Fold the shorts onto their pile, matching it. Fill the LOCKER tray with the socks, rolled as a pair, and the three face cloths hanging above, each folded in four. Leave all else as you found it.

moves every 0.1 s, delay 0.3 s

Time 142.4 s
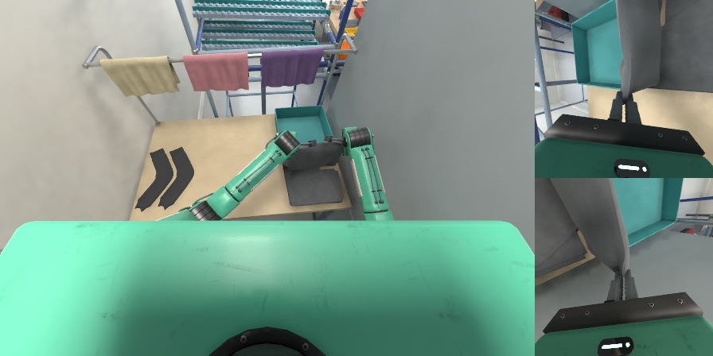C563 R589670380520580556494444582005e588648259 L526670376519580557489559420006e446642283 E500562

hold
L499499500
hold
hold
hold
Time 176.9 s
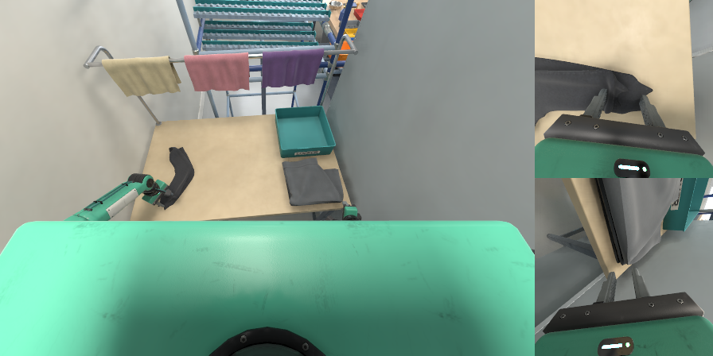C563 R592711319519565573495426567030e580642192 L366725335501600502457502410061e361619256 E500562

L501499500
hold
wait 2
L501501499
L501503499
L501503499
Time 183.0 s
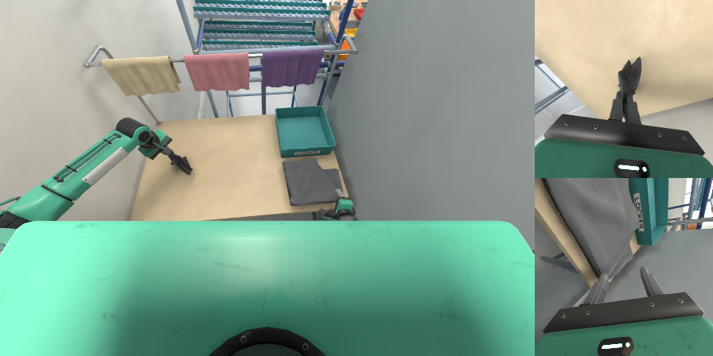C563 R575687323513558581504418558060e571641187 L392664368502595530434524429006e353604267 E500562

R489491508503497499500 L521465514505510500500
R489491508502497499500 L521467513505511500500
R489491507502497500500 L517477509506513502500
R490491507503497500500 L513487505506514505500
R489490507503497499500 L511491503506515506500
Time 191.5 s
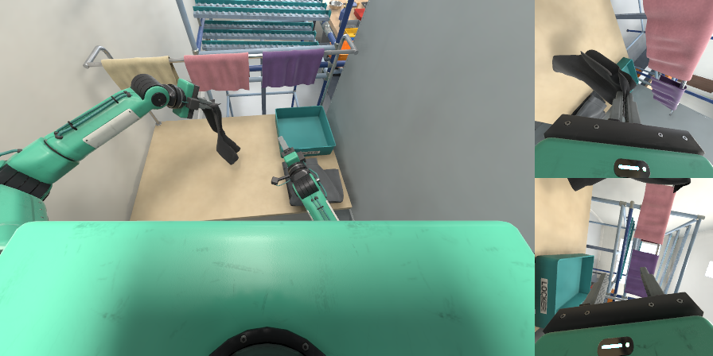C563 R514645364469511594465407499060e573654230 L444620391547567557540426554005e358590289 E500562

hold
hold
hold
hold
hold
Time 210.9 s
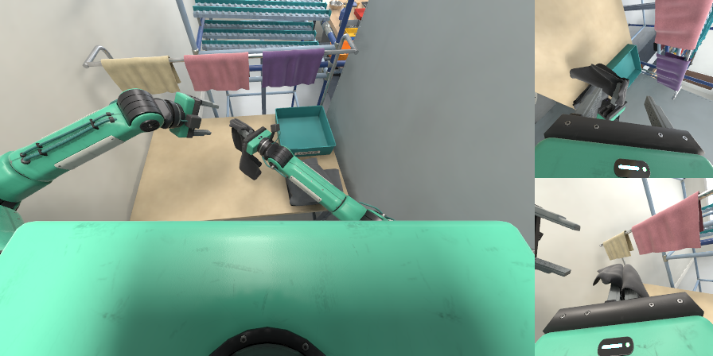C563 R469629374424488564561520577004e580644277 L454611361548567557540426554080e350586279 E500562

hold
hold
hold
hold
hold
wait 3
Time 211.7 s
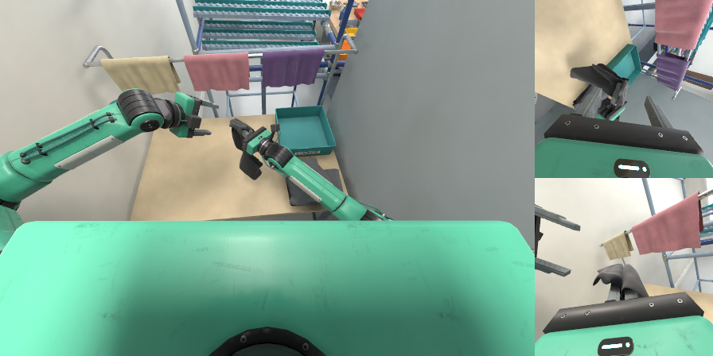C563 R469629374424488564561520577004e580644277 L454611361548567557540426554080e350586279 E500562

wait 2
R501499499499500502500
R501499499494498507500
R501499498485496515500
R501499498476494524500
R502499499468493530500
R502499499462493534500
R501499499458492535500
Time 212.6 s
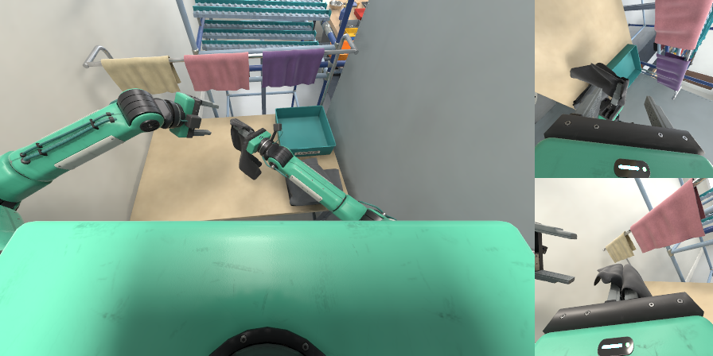C563 R469629373424485563553541574004e580644277 L454611361548567557540426554080e350586279 E500562

R501499499458492534500
R501499499460492530500
R501500498467493524500
R501500498477495516500
R501500499488498508500
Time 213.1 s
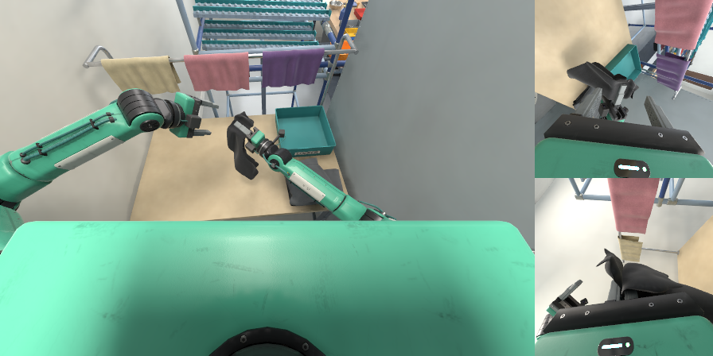C563 R469629374425484564499597523004e581644277 L454611361548567557540426554080e350586279 E500562

R501499499
hold
R501498498500500500500
hold
hold
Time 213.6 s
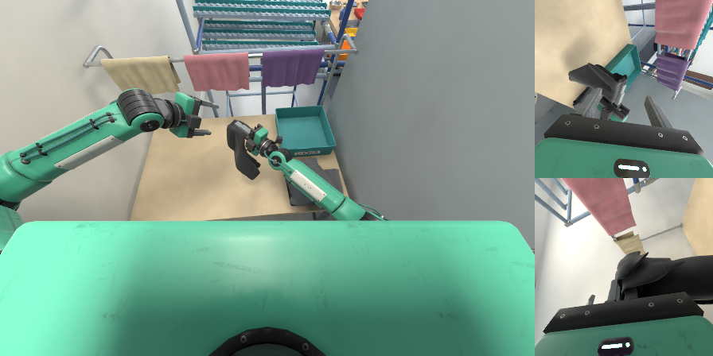C563 R469629374424487564478597493004e579645275 L454611361548567557540426554080e350586279 E500562

hold
hold
hold
hold
hold
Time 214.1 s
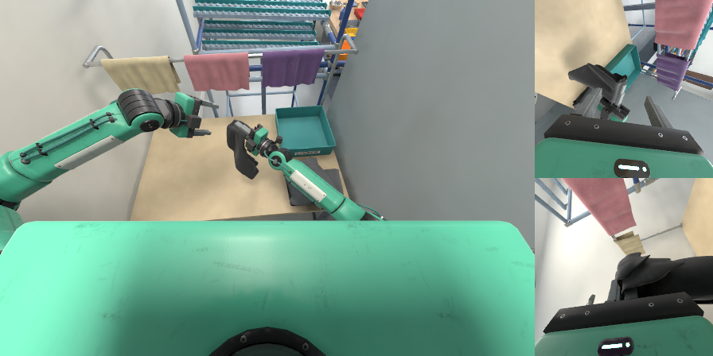C563 R469629374424488564478597493004e579645275 L454611361548567557540426554080e350586279 E500562

hold
R501499499
hold
hold
hold
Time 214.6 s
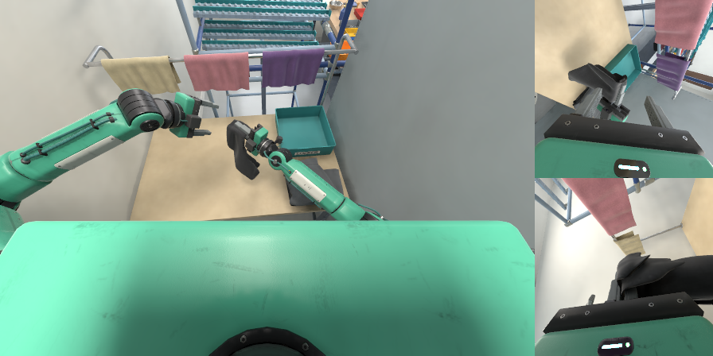C563 R469629374424488564478597493004e579645275 L454611361548567557540426554080e350586279 E500562

hold
L491502511
L480504524
L475504530
L476504530
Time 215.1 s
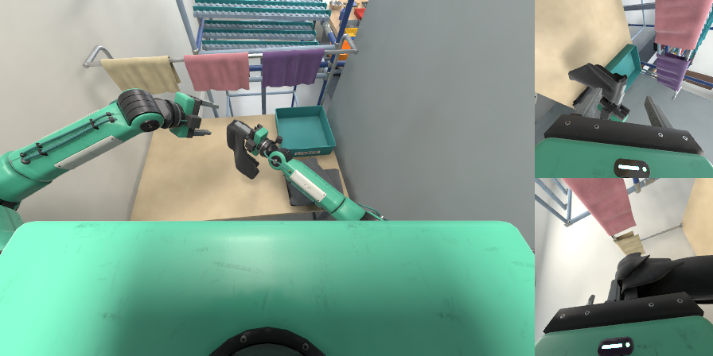C563 R469629374424488564478597493004e579645275 L454611361548567557540426554080e350586279 E500562

L476504529
L476505528
L476505527
L478504525
L487502516
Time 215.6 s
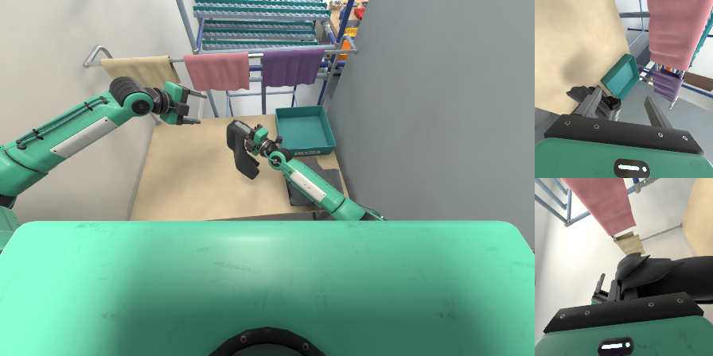C563 R469629374424488564478597493004e579645275 L440614378548567557540426554080e350584279 E500562

hold
hold
L501498498
hold
hold
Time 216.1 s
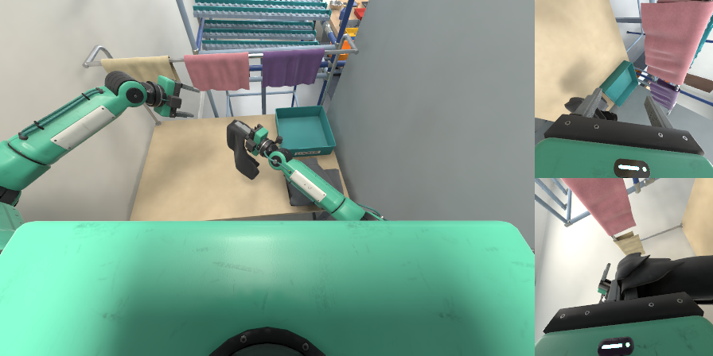C563 R469629374424488564478597493004e579645275 L432616387548567557540426554080e351584281 E500562

hold
R499501497493498505500
R498502495486496509500
R498503495484495510500
R498502495484495510500
R498502495484495510500
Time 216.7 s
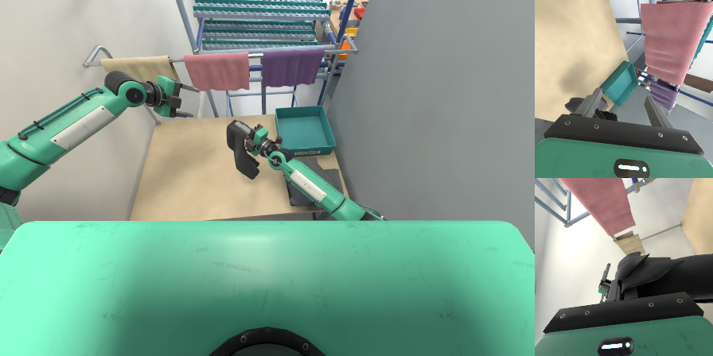C563 R468629373424488564476596489004e579645275 L432616387548567557540426554080e351584281 E500562

R498500495485496511500
R499498496485497511500
R501497498485498512500
R501496498485498512500e495501498
R502495499486499512500e485507488
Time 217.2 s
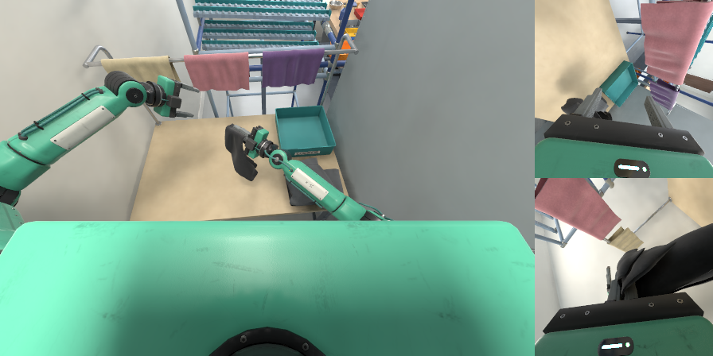C563 R467631371420491560460582459004e580644276 L432616387548567557540426554080e351584281 E500562

R503495500486499513500e478511482
R503495500486499513500e483508487 L501499498
R503494501486500514500e489504493
R504494502486500514500e492502496
R505495503486500514500
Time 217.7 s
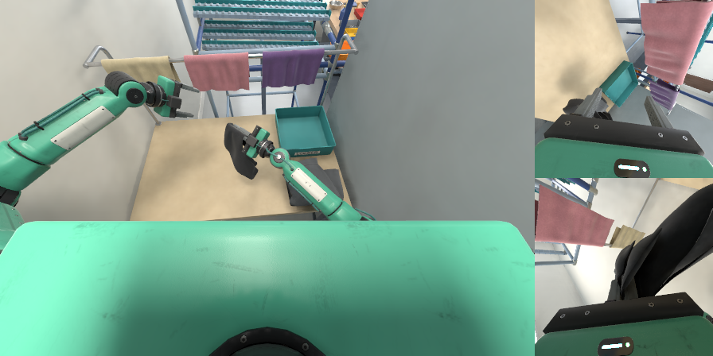C563 R467630371421490560447560440004e574648271 L432616387548567557540426554080e351584281 E500562

R505495502486500513500
R505495501487500513500
R504495502487499514500
R503496501486499514500
R503496500486499514500
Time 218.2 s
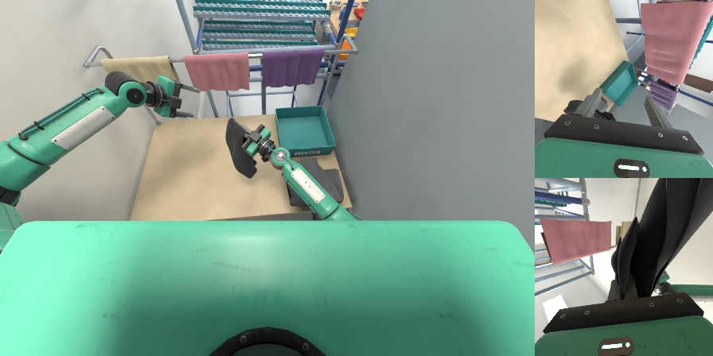C563 R469628373424485563436524427004e571649268 L432616387548567557540426554080e351584281 E500562

R504497500487498513500
R503496500486498513500
R503496500486498513500
R503497500487497514500
R502497499487497514500
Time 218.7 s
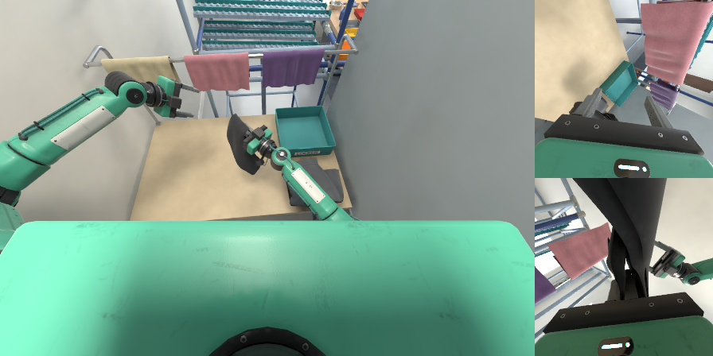C563 R470627374426482565435491424004e569650267 L432616387548567557540426554080e351584281 E500562

R501497498487497513500
R502497499487497513500
R503497499487496514500
R502497499486496514500
R502497499486496513500
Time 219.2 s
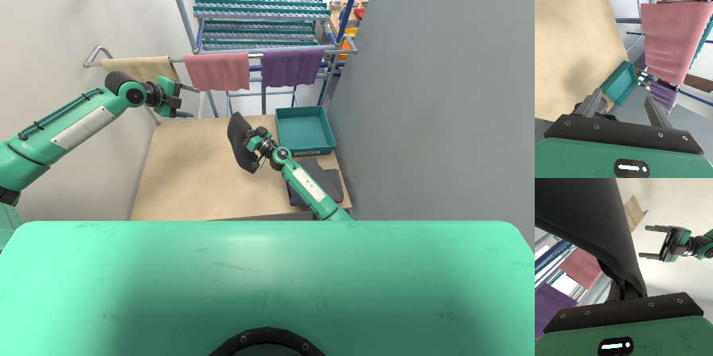C563 R471625375428480566447454429004e570649267 L432616387548567557540426554080e351584281 E500562

R502496499487497513500
R502497499487497513500
R502497499487496514500
R502497499487496514500
R502497499487496513500
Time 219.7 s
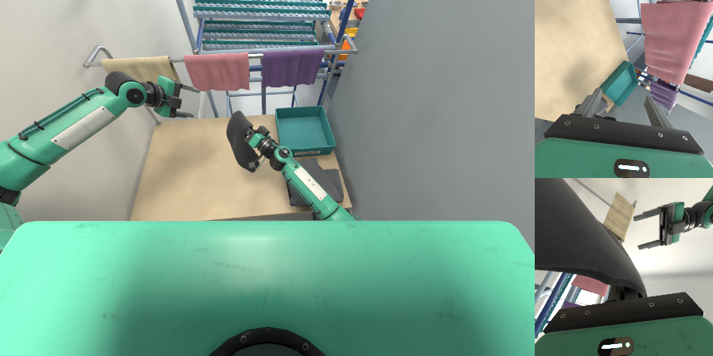C563 R471624375428479566467427441004e570649267 L432616387548567557540426554080e351584281 E500562

R502497499487496513500
R502497499487496513500
R502497499487496514500
R502497499487496514500
R502498499487496513500
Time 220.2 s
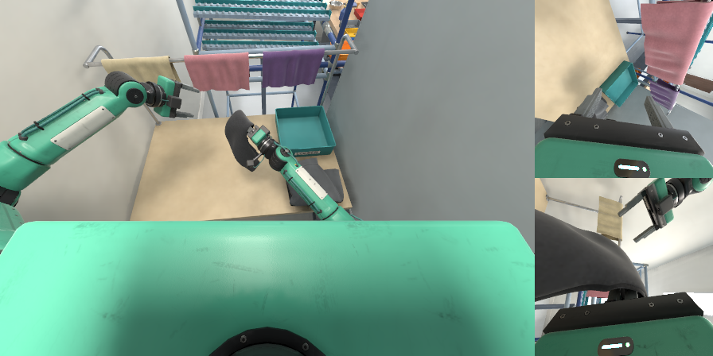C563 R472623375429477567492409460004e570649267 L432616387548567557540426554080e351584281 E500562

R502497499487496513500
R503497500487496514500
R503498500487496514500
R502498499488496512500
R502498499493497508500
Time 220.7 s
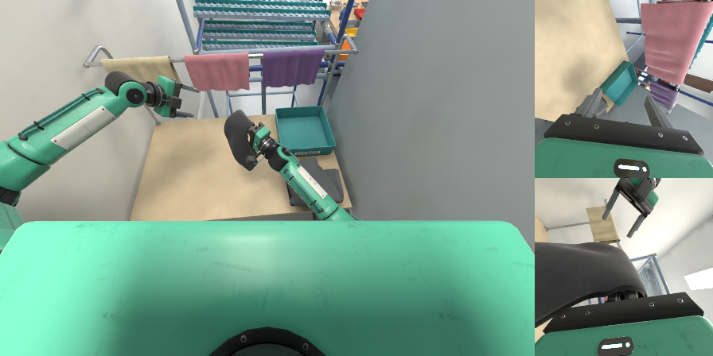C563 R472623375430475567518403483004e570649267 L432616387548567557540426554080e351584281 E500562

hold
hold
hold
R501499498
hold
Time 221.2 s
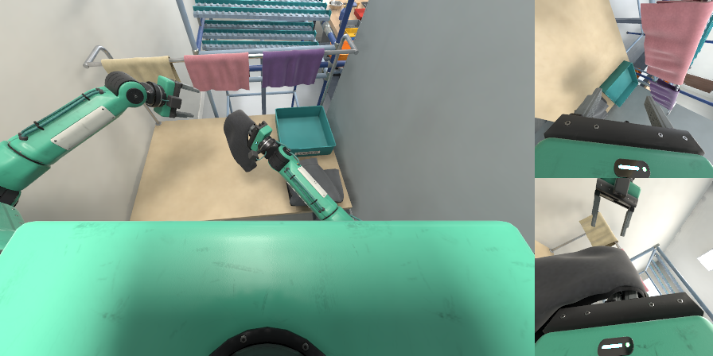C563 R473622376431474567535407500004e569650267 L432616387548567557540426554080e351584281 E500562

hold
hold
hold
hold
hold
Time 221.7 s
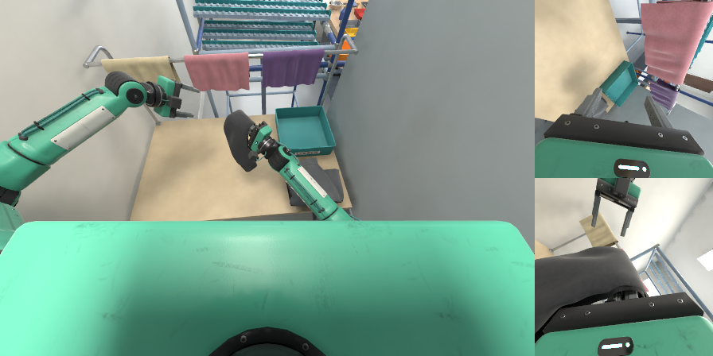C563 R473622375431474567535406500004e569650267 L432616387548567557540426554080e351584281 E500562

hold
hold
hold
hold
hold
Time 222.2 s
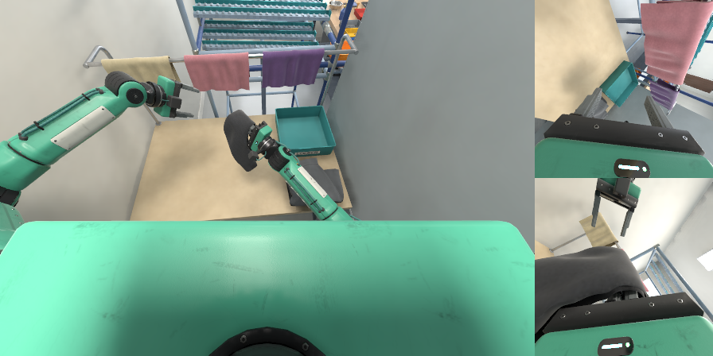C563 R473622375431474567535406500004e569650267 L432616387548567557540426554080e351584281 E500562

R489509501496498499500
R478519503493496497500
R474522503493494496500
R474523501493493496500
R477523500493493496500
R480523500494493496500
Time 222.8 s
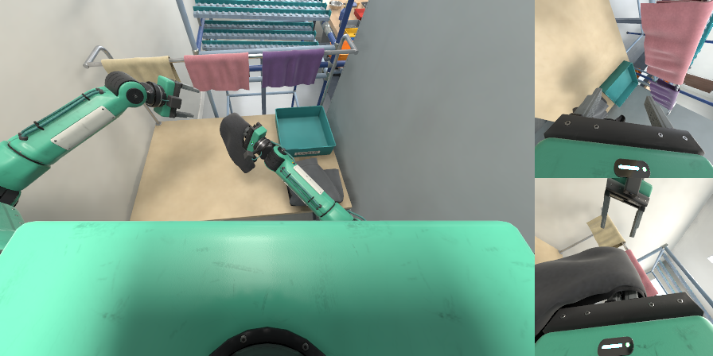C563 R467626376428478566534406506004e569648271 L432616387547567557540426554080e351584281 E500562

R483523500494494495500
R484524500494495494500
R488525501494495494500
R491526502495495493500
R495526504495496493500
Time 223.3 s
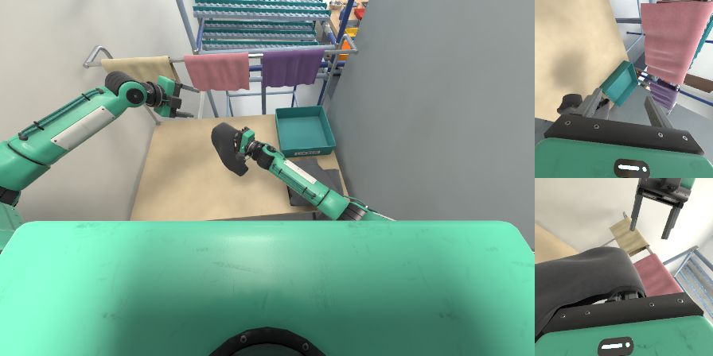C563 R455639377420492559525405520004e568643282 L432616387548567557540426554080e351584281 E500562

R497525506495497493500
R500525508495498493500
R503525510495498492500
R506525511496499492500
R510524514496500492500
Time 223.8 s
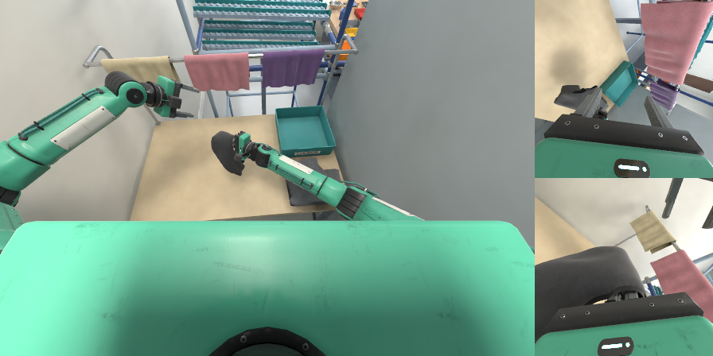C563 R450655380415508552510406532004e569636293 L432616387547567557540426554080e351584281 E500562

R513523516496500491500
R517521517497501491500
R520519519497502491500
R522518521498502491500
R525515524498502491500
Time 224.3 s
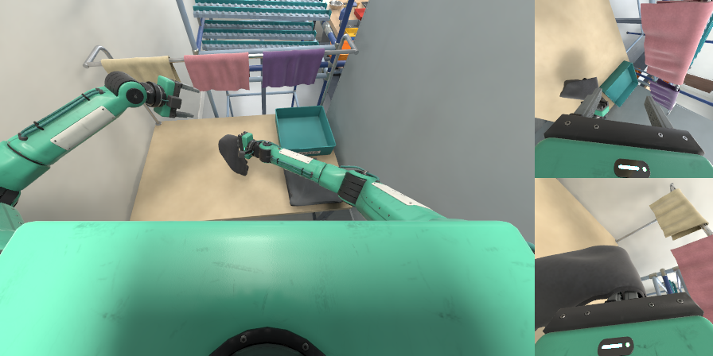C563 R453668387417523551497408538004e569627304 L432616387547567557540426554080e351584281 E500562

R528514525498503491500
R531511528499504491500
R530508527500504492500
R520503517500502495500
R508500505500501498500
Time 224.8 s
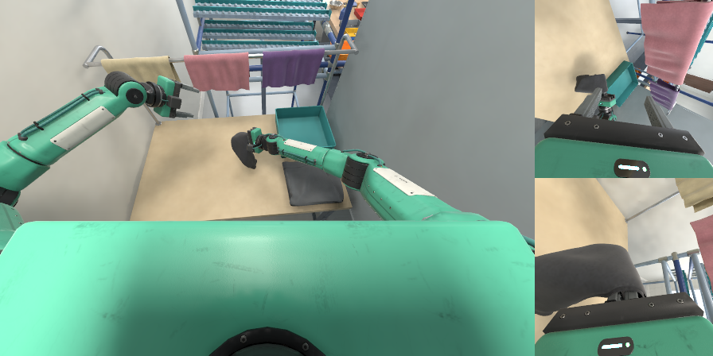C563 R467679401425539553483411543004e570618313 L432616387548567557540426554080e351584280 E500562

hold
hold
hold
hold
R500499498
